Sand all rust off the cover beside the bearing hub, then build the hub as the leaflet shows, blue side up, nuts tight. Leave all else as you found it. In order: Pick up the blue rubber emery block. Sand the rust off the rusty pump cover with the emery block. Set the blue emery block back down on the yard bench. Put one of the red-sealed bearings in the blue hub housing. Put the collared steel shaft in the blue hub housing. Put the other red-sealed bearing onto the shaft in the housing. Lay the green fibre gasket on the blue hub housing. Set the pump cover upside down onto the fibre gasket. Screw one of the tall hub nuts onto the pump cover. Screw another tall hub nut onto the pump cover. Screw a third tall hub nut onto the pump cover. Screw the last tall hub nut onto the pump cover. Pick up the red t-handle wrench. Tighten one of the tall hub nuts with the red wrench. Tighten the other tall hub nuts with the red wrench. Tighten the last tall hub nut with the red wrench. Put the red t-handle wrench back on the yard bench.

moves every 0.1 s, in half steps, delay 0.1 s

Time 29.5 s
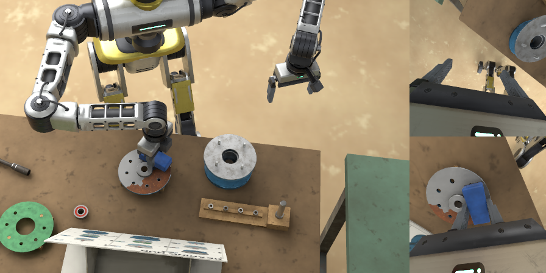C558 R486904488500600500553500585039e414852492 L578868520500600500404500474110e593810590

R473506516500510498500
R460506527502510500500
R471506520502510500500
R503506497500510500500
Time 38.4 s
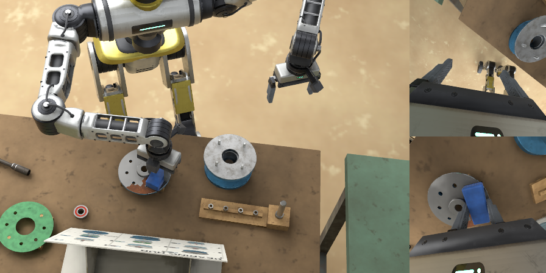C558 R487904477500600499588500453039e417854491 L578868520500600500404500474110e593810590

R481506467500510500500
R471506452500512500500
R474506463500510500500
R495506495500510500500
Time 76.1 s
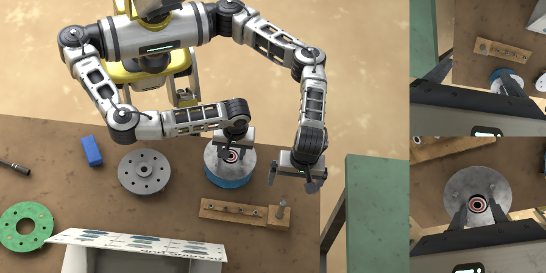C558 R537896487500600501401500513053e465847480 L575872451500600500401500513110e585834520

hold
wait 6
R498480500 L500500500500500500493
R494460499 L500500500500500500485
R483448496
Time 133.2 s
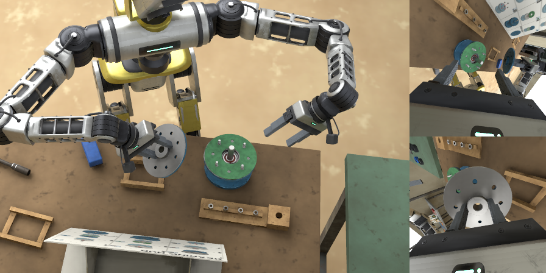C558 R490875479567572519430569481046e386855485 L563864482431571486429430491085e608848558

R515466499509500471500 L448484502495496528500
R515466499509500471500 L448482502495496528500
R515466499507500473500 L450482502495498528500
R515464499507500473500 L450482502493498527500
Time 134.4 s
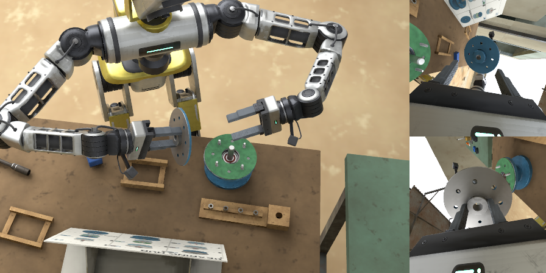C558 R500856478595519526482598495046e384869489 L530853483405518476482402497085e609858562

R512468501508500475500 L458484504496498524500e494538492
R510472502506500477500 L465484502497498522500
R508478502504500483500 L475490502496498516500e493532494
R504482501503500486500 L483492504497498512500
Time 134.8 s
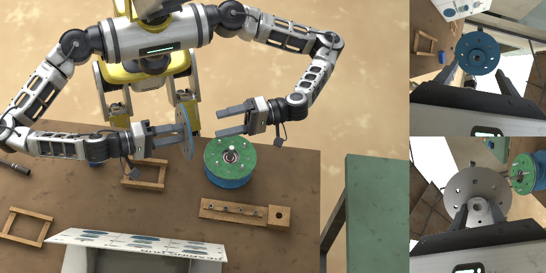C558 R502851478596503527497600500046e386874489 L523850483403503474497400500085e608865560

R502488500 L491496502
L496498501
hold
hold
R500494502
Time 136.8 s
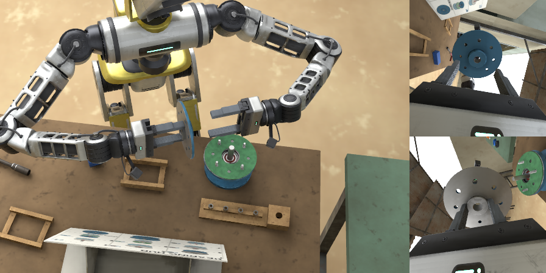C558 R502850478596501527499600500046e387875489 L518850482403500475500400500079e606868557

L461502492
L459500490500500500497e483524467
L463498491
L468500494500500500497
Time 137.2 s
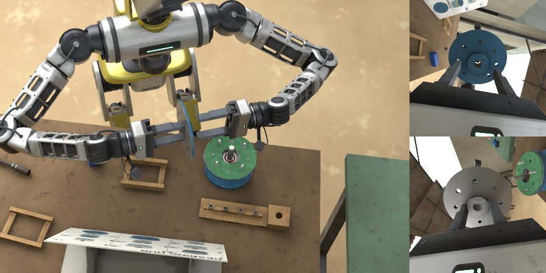C558 R502850478596501527499600500046e387875489 L511850480403500475500400500073e603872552

L476500496
L484500496
L492500498
hold
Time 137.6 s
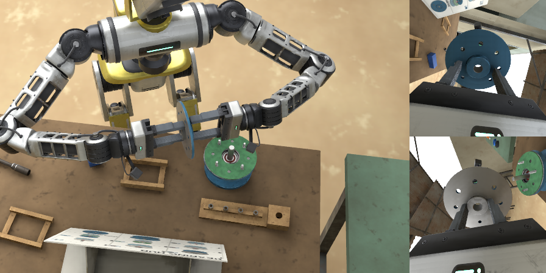C558 R502850478596501527499600500046e387875489 L506851479403500475500400500070e601873547

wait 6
L498498500
L496498499
L496498499
L496498499
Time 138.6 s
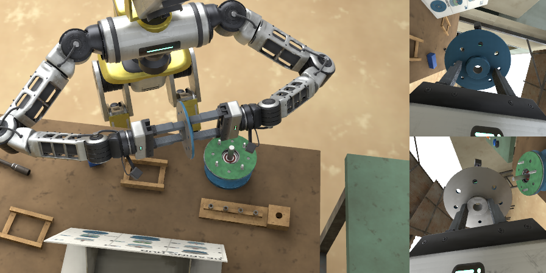C558 R502850478596501527499600500046e387875489 L506850479403500475500400500070e601873547

hold
L498500501
L497500503
L495500503
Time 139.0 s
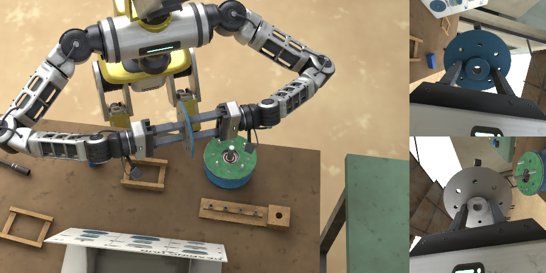C558 R502850478596501527499600500046e387875489 L505850479403500475500400500070e601872547

L496500501
hold
hold
hold
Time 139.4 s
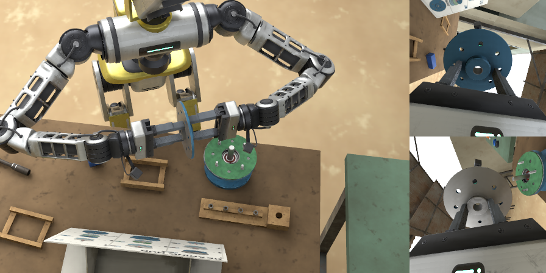C558 R502850478596501527499600500046e387875489 L505850479403500475500400500070e601873546

L500498500500500500460
L500500500500500500460
L500500500500500500460
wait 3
L500498502500500500460
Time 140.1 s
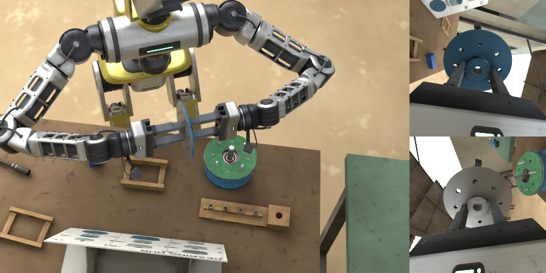C558 R502850478596501527499600500046e387875489 L505850479403500475500400500053e601873546

L500498502500500500490
L500500502498500500490
L500500502498500500490
hold
L500498502500500500500
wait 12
R500498500500500500519
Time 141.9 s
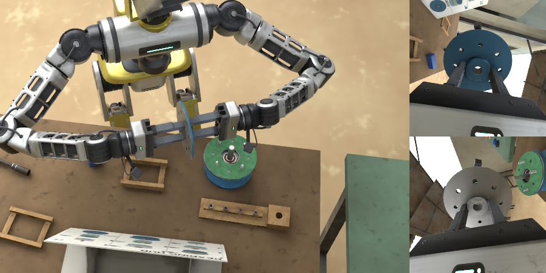C558 R502850478596501527499600500046e387875489 L505850479403500474500400500053e601872546

hold
L500496502
hold
hold
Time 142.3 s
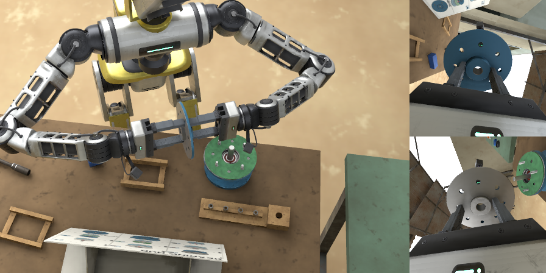C558 R502849478596500527500600500065e387875489 L505851479403502475499400499053e601872546

hold
hold
hold
R494502501
R480502497
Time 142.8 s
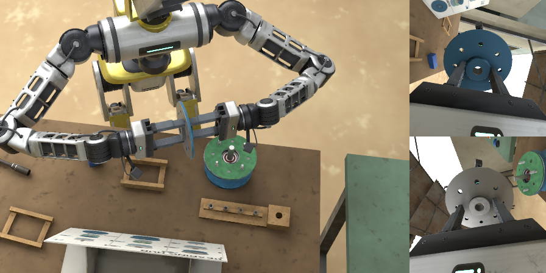C558 R502850478596500527499600500065e387875489 L505851479403501474499400500053e601872546

R467500492
R453498489
R448498485e465492526
R446500485
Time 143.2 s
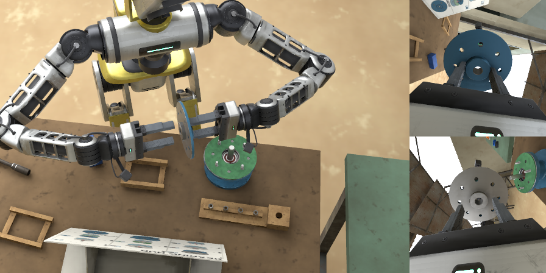C558 R495850476596501527499600500065e383875492 L505851479403501474499400500053e601872546

R456500487
R469498492
R483498496
hold
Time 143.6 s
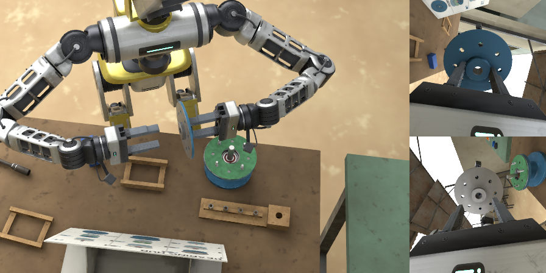C558 R486850473596501527499600500065e377873497 L505851479403501474499400500053e601872546

R498500500
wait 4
R500500502
R500502502
hold
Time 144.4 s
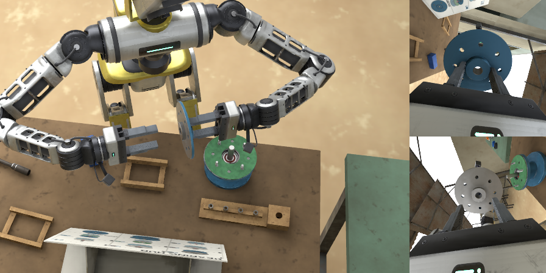C558 R486850473596501527499600500065e377873497 L505851479403501474499400500053e601872546

hold
hold
R494502499501502506500 L501498502499500498500
R488508497503506513500 L506502501500502492500
R480512497504508519500 L509504504499504485500
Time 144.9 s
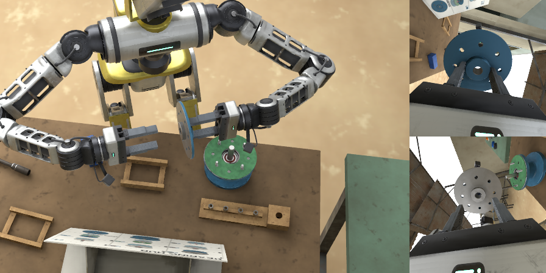C558 R485850473597503526496600501065e375871498 L505851479403503475496400500053e602871546

R476514496503508523500 L512506503498506481500
R470518495502510525500 L513508505499506479500
R468520494504512528500 L516510504499506477500
R468520496505512530500 L517508506499506477500
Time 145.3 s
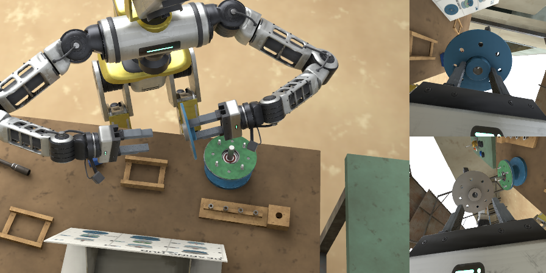C558 R480853472596517520482598503065e371866501 L507853480404517478483402500053e602867546

R468518494505512532500 L517508506499506477500
R466520494503510530500 L517508506499506477500
R465520493503510530500 L515506506499508477500
R466520494503512530500 L515508506499508477500
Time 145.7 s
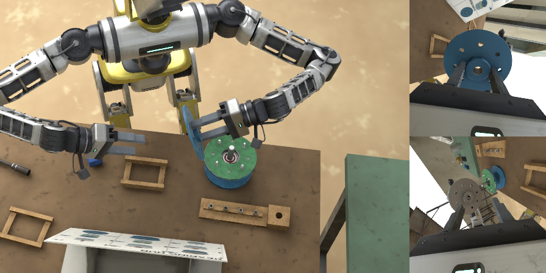C558 R473858471592538513461592509065e367860504 L511856481408535483464407501053e603861544

R468520494503512530500 L515508506500506475500
R466518496503512530500 L517508506498506475500
R464518495505512530500 L517506506497506477500
R466518496505510530500 L519508507499506477500
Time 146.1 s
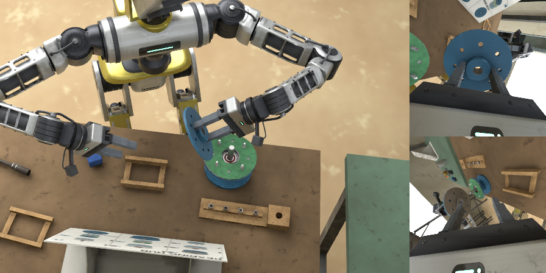C558 R465862469581559506441579516065e366855506 L515860482417555488444417504053e602855541

R466518496503510530500 L519506507499506477500
R464518495503512530500 L519508507499508477500e498472491
R462518497503512532500e504488493 L519508507500508475500
R464516497505510532500 L519506505500506475500
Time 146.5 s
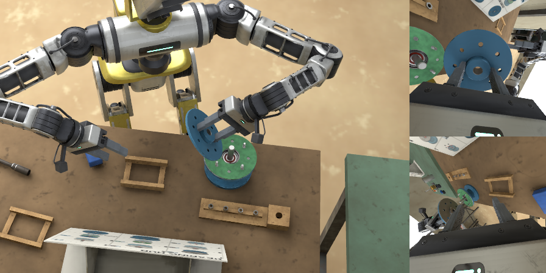C558 R459866468568573502429566523065e366854505 L518862483427568492432427507053e601851539

R464516497505510530500 L521506505499506477500
R464518495503512530500 L521506505499506477500
R464516497503512530500 L519506507500506475500
R462516497503512530500 L519504507500506475500
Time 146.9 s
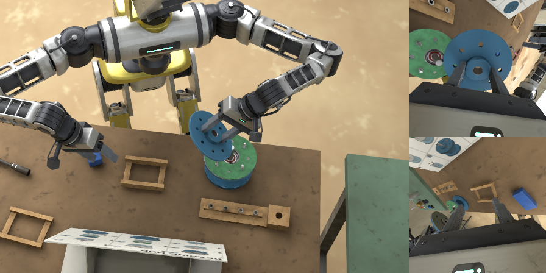C558 R451870467550586499418548532065e368853503 L523865484441581495419442510053e600847537

R462516495503512530500 L519504505500506475500
R462514495505510530500 L520504503500506475500
R462514497505510530500 L519504505500508475500
R462514497503512530500 L519504505500508475500
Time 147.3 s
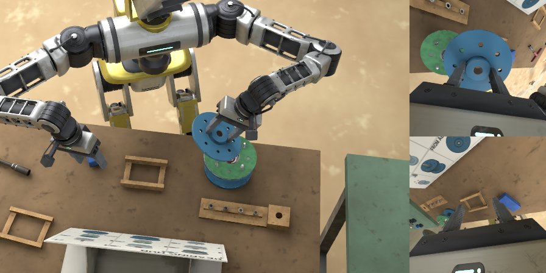C558 R443873466530595499413528540065e370852500 L527867485458591497410459514053e598843534

R464514497503512530500 L521504505500506475500
R467512498504510528500 L522502503500506475500
R471510499503508523500e506490491 L522502503500506475500
R480506499502506517500 L519500505500508475500
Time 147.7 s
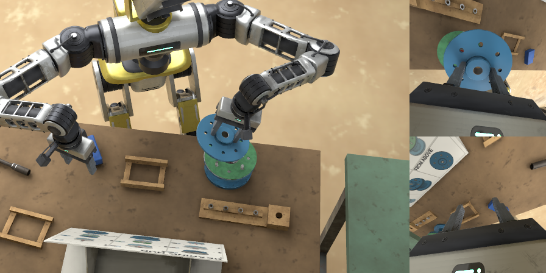C558 R435876466507600500413506548065e372851496 L532869486478598499404479520053e595839531

R485504501502504511500e500488498 L519502507500508475500e493486494
R492504500501502506500 L519508505499506477500
L516514504500504482500
L509520504501502488500
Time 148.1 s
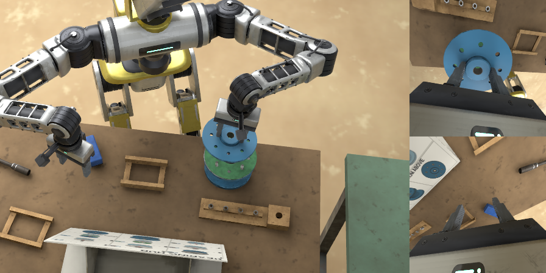C558 R432877465500600501414499551065e373849496 L536872487496600500403496524053e593837529

L503526503499502494500
L502524500
L500516500500500500500
hold
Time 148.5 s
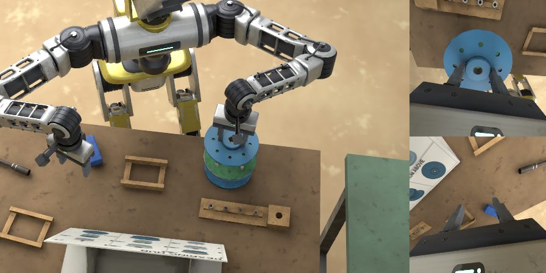C558 R432877465500600501414499551065e373849496 L537878487500600500403500526053e593839529

hold
hold
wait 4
L500494500
L502496499
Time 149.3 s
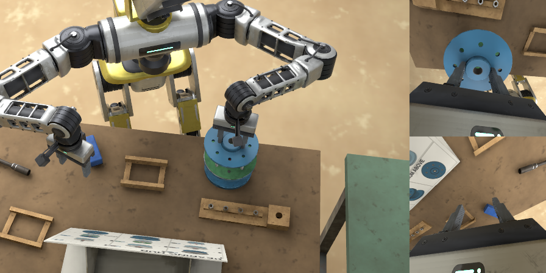C558 R432877465500600501414499551065e373849496 L537879487500600500403500525053e594840529

L502496499500498498500
hold
L500496500
L500500502
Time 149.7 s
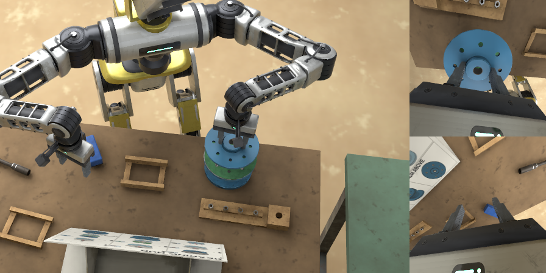C558 R432877465500600501414499551065e373849496 L537880487501600500403501525053e593840529

L500504502
L500504502
L500502500
L500502500
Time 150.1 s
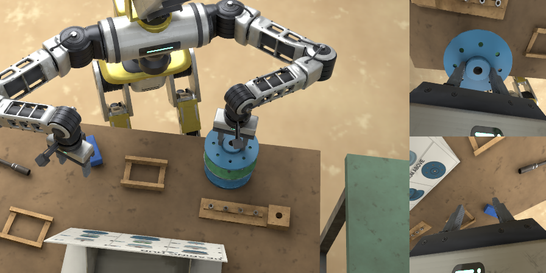C558 R432877465500600501414499551065e373849496 L537882487501600500403501525053e594841529

L500504500
L500504502
L500504502
L500502502
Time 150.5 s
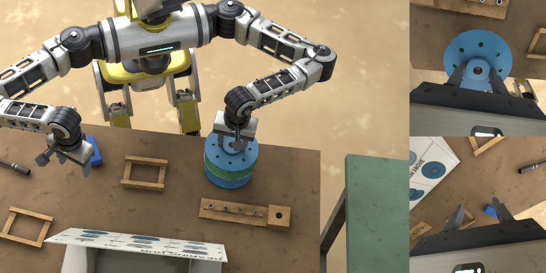C558 R432877465500600501414499551065e373849496 L537884487501600500403501525053e594842529

L500502502
L500502502
L500504500
L500504500
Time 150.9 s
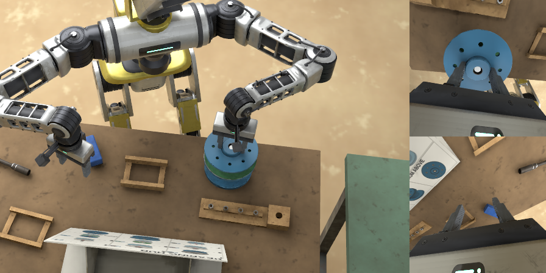C558 R432877465500600501414499551065e373849496 L537886487501600500403501525053e594843529

L500504500
L500504500
L500502500
hold
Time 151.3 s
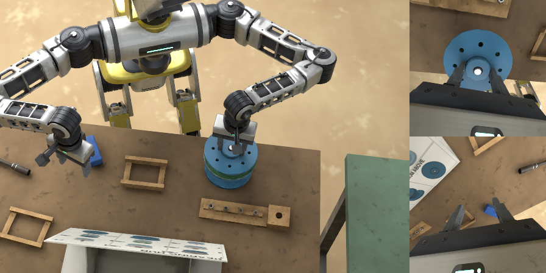C558 R432877465500600501414499551065e373849496 L537889487501600500403501525053e594844529

hold
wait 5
L500494502
L500498500
L500500500
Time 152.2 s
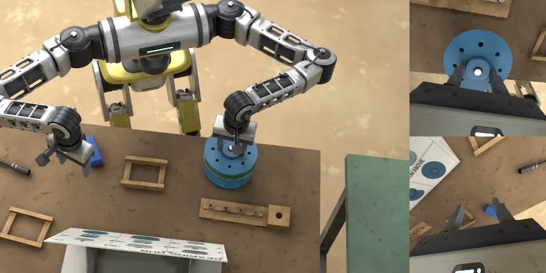C558 R432877465500600501414499551065e373849496 L537889487501600500403501525053e595845529

L500500500
L500498502
L500498502
L498498500
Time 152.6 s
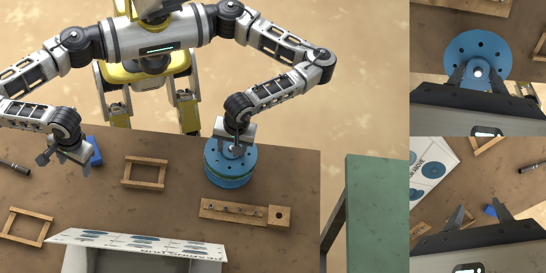C558 R432877465500600501414499551065e373849496 L537891487501600500403501525053e595845529

L498500500
L498500500
L500500502
L500500502
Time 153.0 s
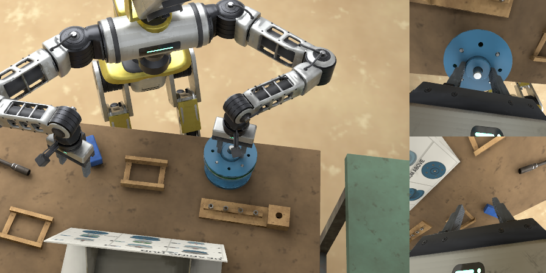C558 R432877465500600501414499551065e373849496 L537892487501600500403501525053e595846529

L500500502
L500500500
L502500500
L502500500
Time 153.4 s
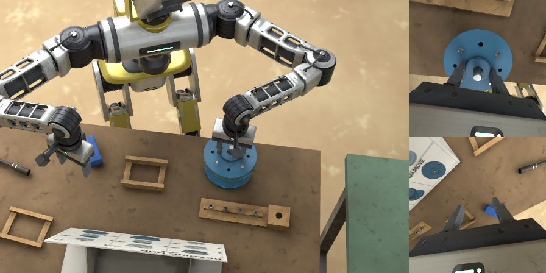C558 R432877465500600501414499551065e373849496 L537893487501600500403501525053e595847529

L500498500
L498498500
L498502500
L498504500
L498506501
R500500500 L498508501
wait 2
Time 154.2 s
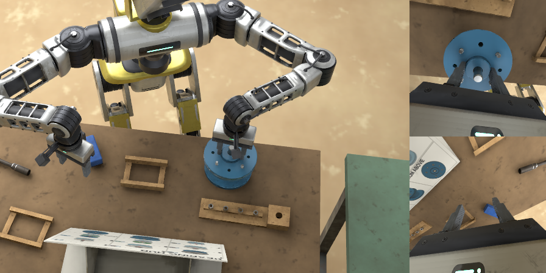C558 R432877466500600501414499551065e373849496 L537894487501600500403501525053e595847529

L498510501
L498514501
L498516501
L498518501
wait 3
L498520501
hold
hold
L500500500
L500500500502500500515
L498500501500500500513
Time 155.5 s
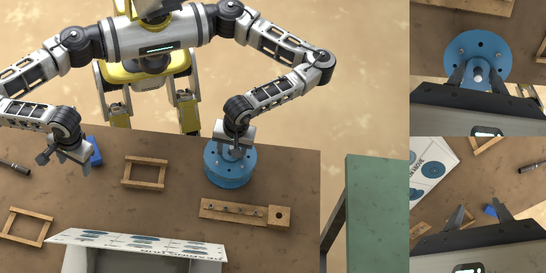C558 R432877466500600501414499551065e373849496 L537894487501600500403501525053e595847529

hold
L500500500
hold
hold
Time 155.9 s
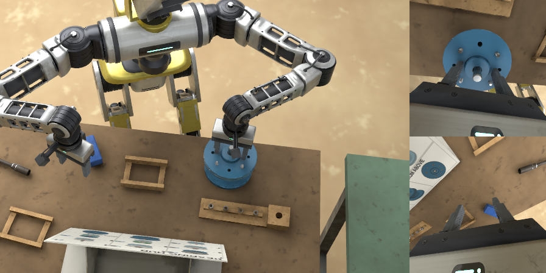C558 R432877466500600501414499551065e373849496 L537894487501600500403501525066e595847529

L500498502
L500488502
L502474500
L502460499
